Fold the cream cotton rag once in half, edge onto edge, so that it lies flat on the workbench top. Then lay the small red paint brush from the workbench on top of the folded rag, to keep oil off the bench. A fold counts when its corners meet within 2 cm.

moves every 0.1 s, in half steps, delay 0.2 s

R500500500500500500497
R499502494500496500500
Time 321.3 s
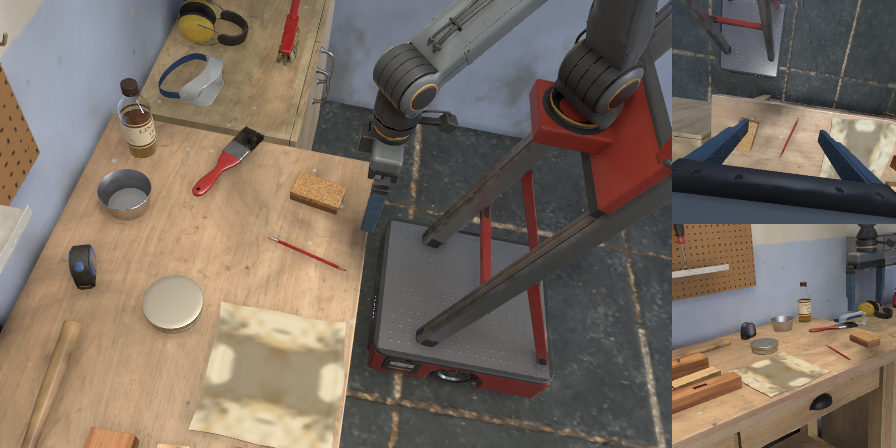C555 R543710407501600500486500401128e621587456

R499504487500492500488
R497508473500484500500
R495514459500474500485
R491520440500462500500
R490524424500452500485
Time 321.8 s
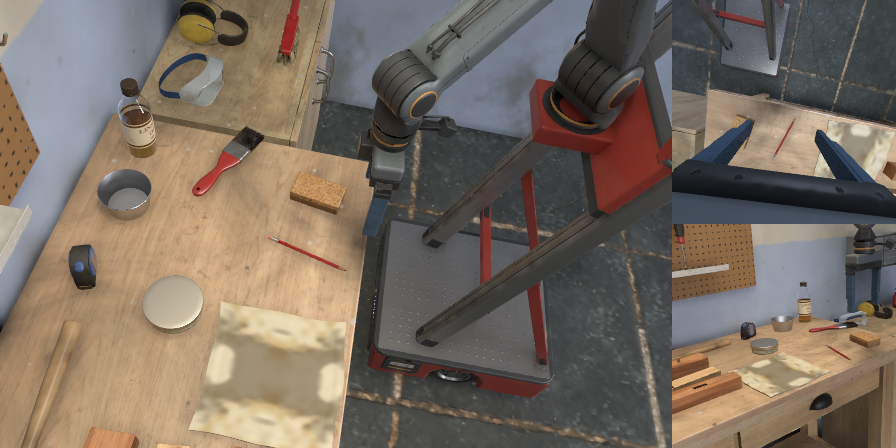C555 R542712400501600500502500400101e619589452

R490526414499446502500
R489528411499444502485
R489528411499442502500
R489530409500442500485
R489530411499442502500
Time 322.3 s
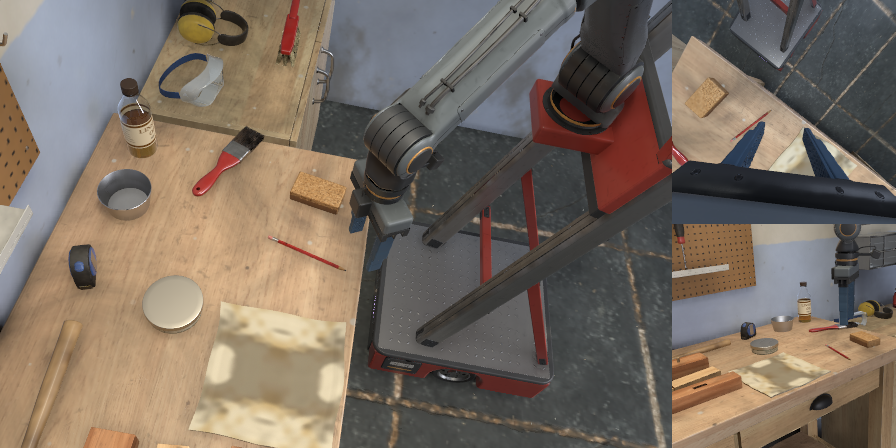C555 R539719380500600501546501411070e611598439

R488530410497444500489
R488532410496444502500
R489538411494444505493
R490542414491444509500
R487546418489446509497
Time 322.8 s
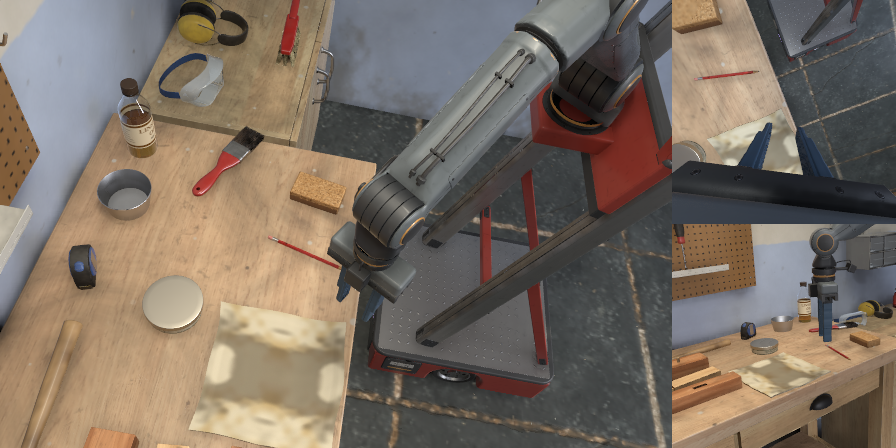C555 R536728356499600499585500447037e604611424

R490544427489454509500
R493538441489462509500
R495528455490472507500
R495520472491482506500
R498510486495490504500
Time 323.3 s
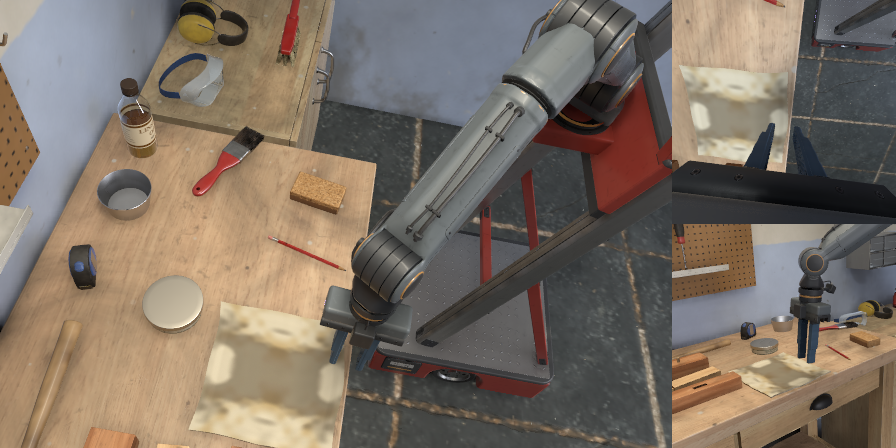C555 R534738338494599489599504484034e602620416

hold
hold
hold
R500502500500500500489
R500510500
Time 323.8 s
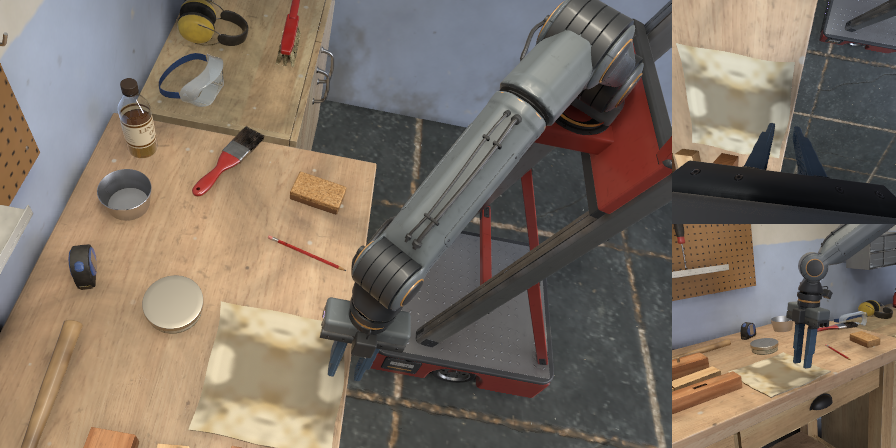C555 R534740336493599487599505489034e602621415

R500522500500500503500
R500538500501500506500
R501550498500500507500
R500552497500502507500
R500544500
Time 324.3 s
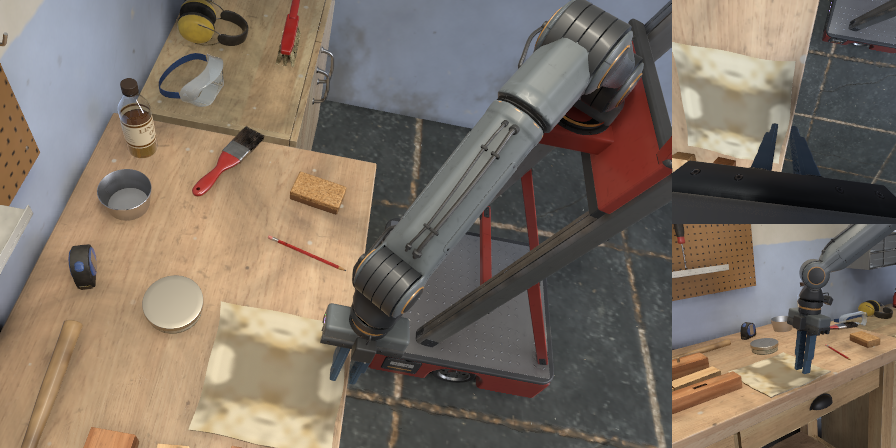C555 R534749336490599487599509489023e601623413

R500532500500500503500
R500522500500500503495
R501516498
R500510500500500500490
R497512500
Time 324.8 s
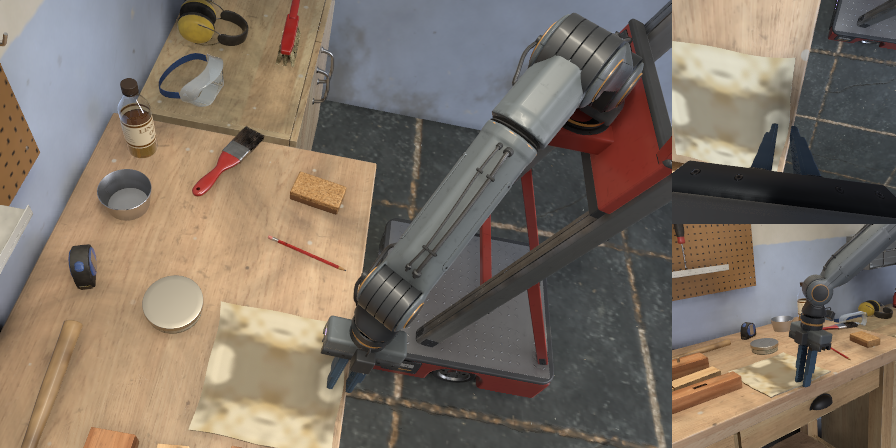C555 R534755336487598488599511488022e601626411

R494510501500500497494
R492510501497500490500
R492510501497500483495
R492510504497500476500
R493510503496500470500
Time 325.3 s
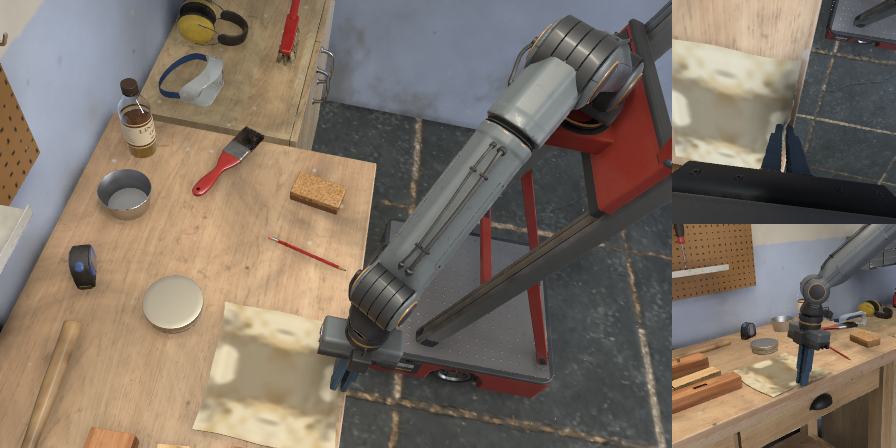C555 R533755336494599487599505488003e598629412

R493508503496500468500
R493510503498500472500
R496510502498500482500
hold
R500512503
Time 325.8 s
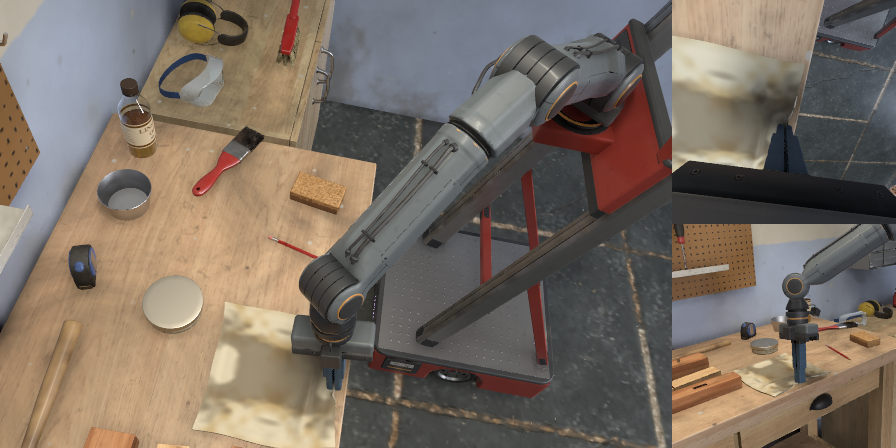C555 R531754336516597484598482488003e589639412

hold
hold
R498506503499500494500
R493498503498500489500
R488486504496500482500
R483472503495500477500
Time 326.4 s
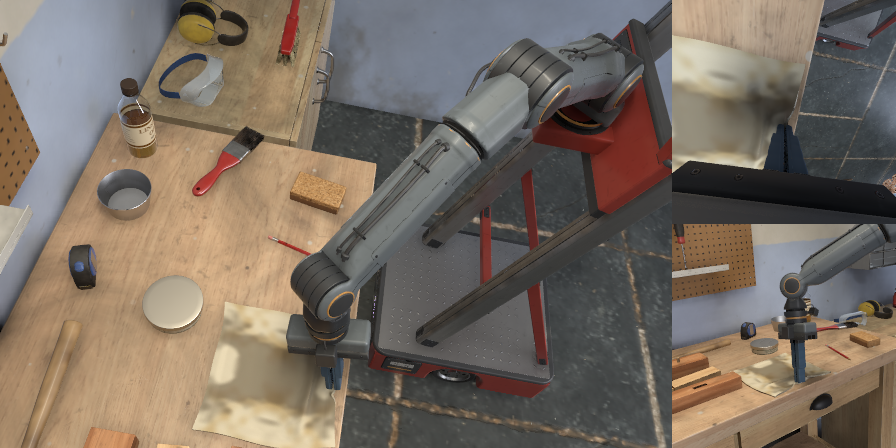C555 R531754336520596483597478488003e587641413

R476466503494500474500
R469470502493502475500
R463480503493502483500
R459486505494502491500
R459494505496502502500
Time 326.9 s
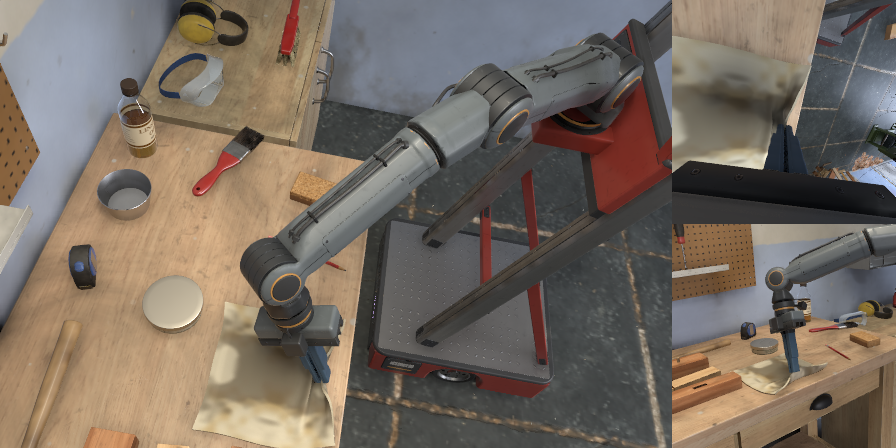C555 R523747337538590478591459489003e578659415

R457500506499500512500
R456506503500500517500
R453512504502500521500
R442510506505500528500
R430510505506500533500
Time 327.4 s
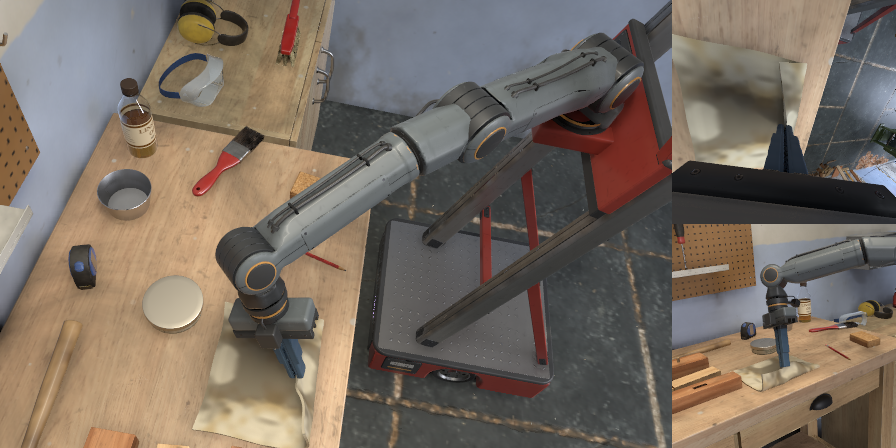C555 R511748338527594478595470489003e575665416

R419508507503500537500
R414504507502500538500
R411502508503502537500
R417502507505502535500
R430504505504500530500
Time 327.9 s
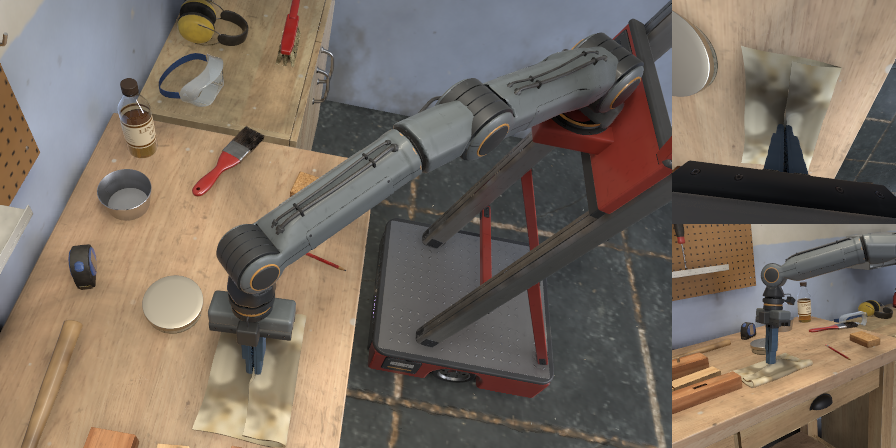C555 R489750340496598481599501488003e575664416

R446504503503500524500
R463504503501500516500
R479502502500500510500
R490502500
hold
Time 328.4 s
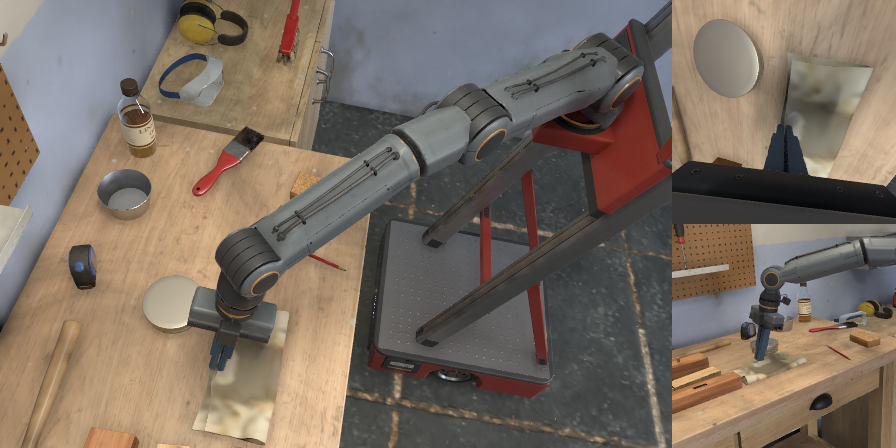C555 R478751341481597483598517489003e575666416

R500500500
hold
hold
R498500503
R495498504
R493498507500500503500
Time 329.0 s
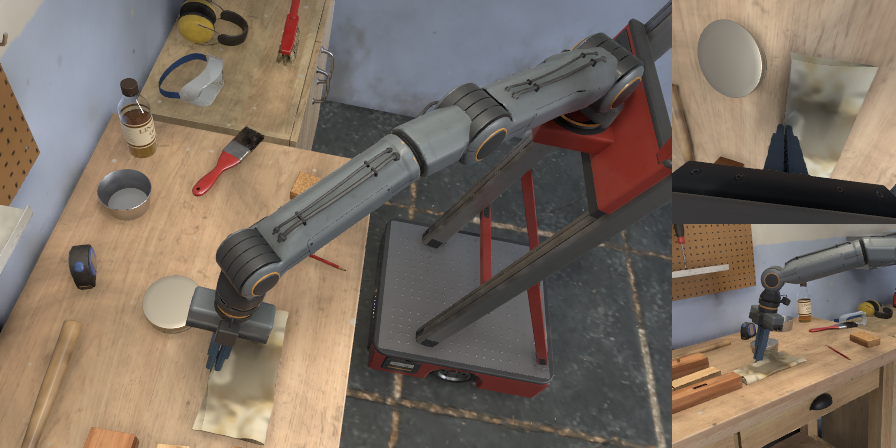C555 R478751341481597483598517489003e575666416

R493500507
R494500505
R495504504
hold
hold
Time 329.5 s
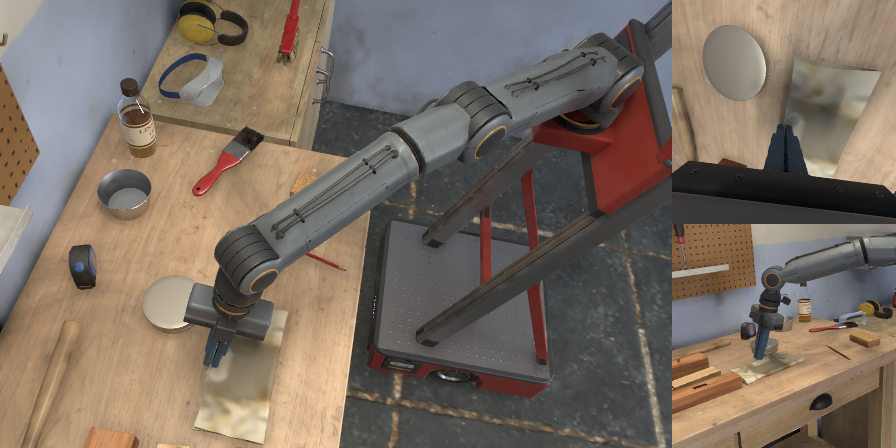C555 R476751342480596483598518489003e575666417

hold
R500500500500500500517
hold
hold
hold
hold
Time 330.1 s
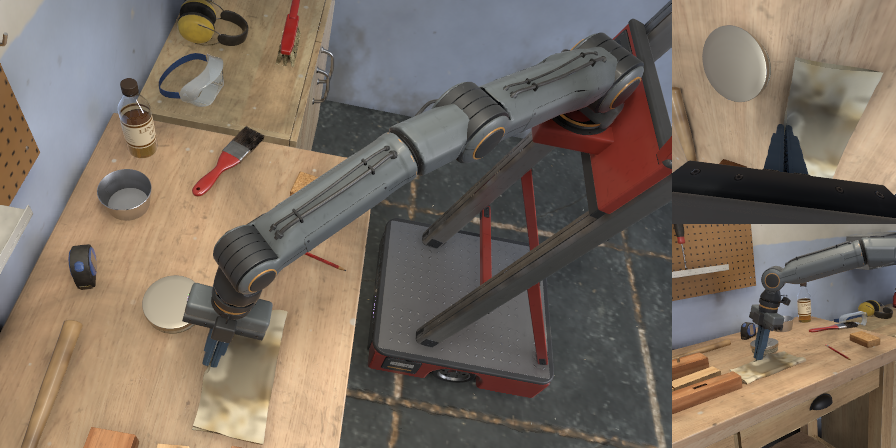C555 R476751343480596483598518489020e575666417

hold
R500494500505502503500
R500486500511504508506
R499472504516504512500
R498460516520506514507
R496450534515508506500
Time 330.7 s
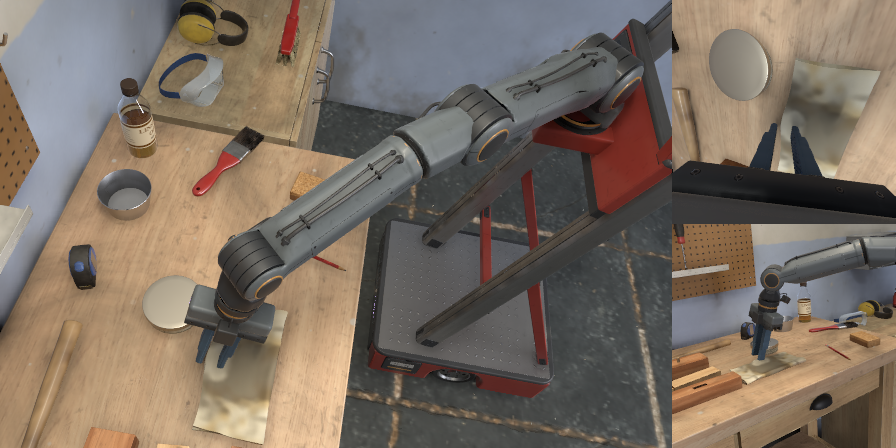C555 R476748343475596490596524488026e577665414

R496446551506508495506
R492452577496510482500
R494458591487510476504
R490472603485510480500
R488482610488510486500
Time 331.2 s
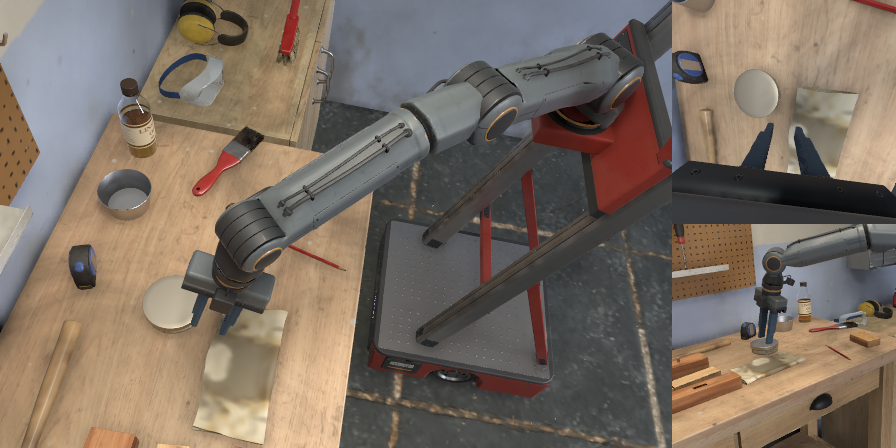C555 R474735362483598493597515480043e575653422

R490490611490510490500
R489498615492512494503
R489498615492512497500
R489500615493512495500
R488500617493512495500
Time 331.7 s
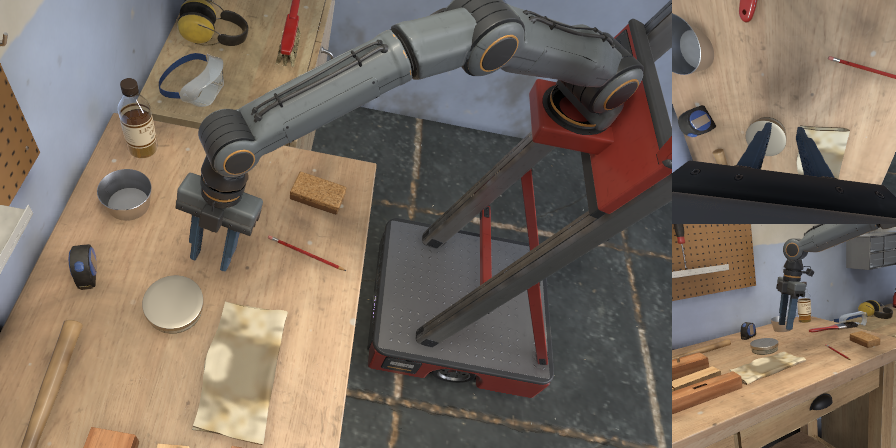C555 R472733389487598486595508470046e573634440

R488500617492514497505
R489500615492514497500
R491502613494512498500
R489506612494512498500
R490514608493512500500
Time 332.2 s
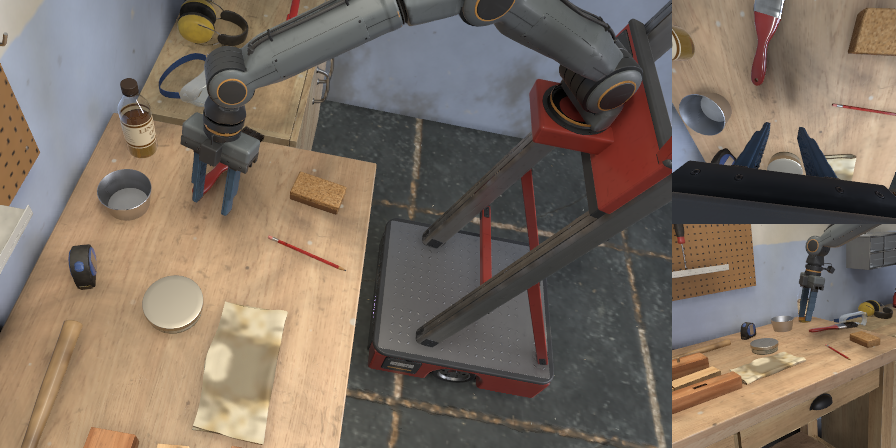C555 R469733423488597479591502458051e573625457

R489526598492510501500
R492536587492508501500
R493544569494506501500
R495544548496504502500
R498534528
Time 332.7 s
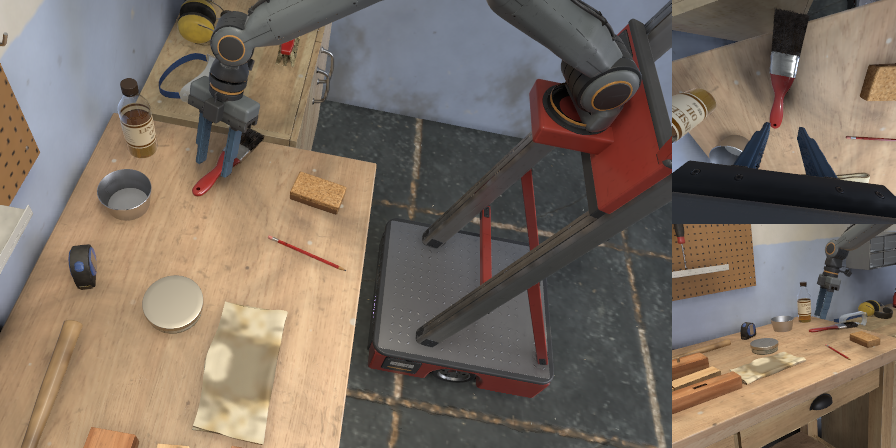C555 R466742445485595473587500451051e571625471

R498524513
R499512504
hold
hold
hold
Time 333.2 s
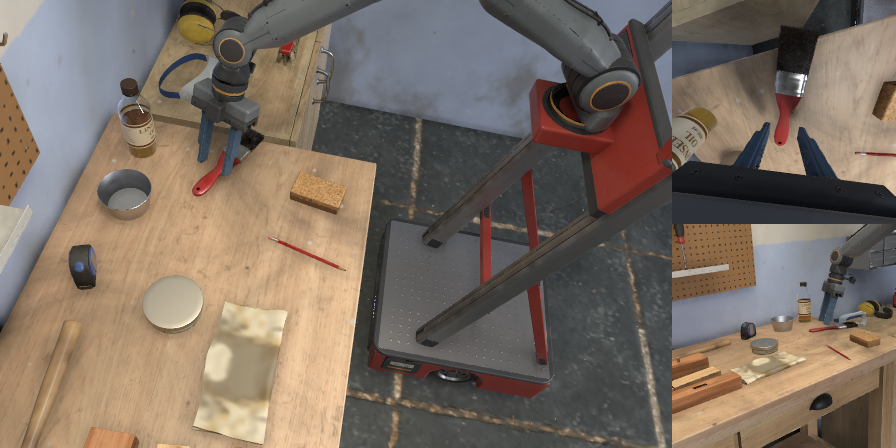C555 R466747448485595473587500450051e569628473

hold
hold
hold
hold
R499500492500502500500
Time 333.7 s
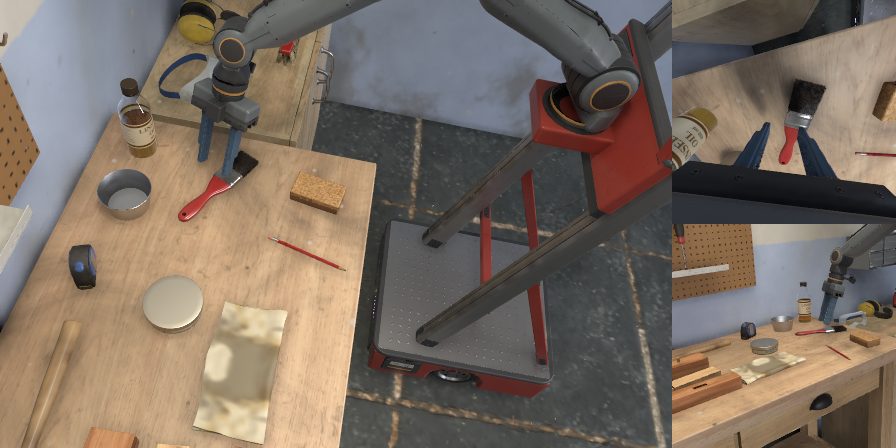C555 R466747448485595473587500450051e569628473

R497502483
R496508470500504500500
R493512461500506500500
R495516459
R496520470500504500500
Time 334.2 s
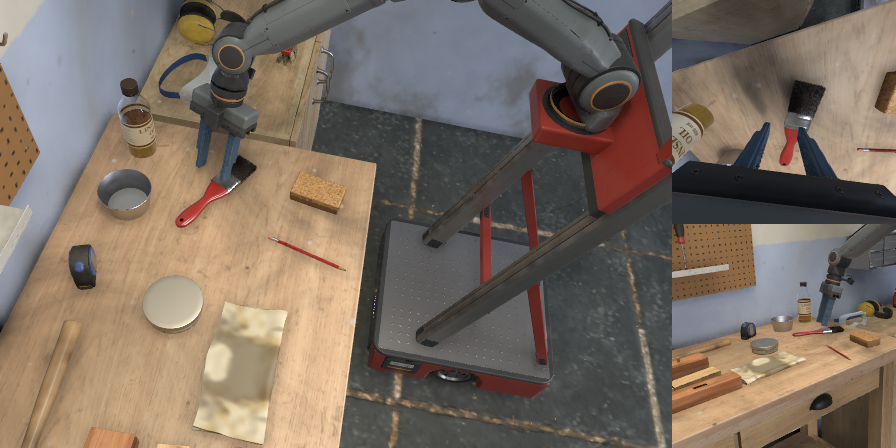C555 R465748441484595474585500447051e569629470

R498522482
R499522492
R500520500
R500522500500500500460
R500522500500500500460
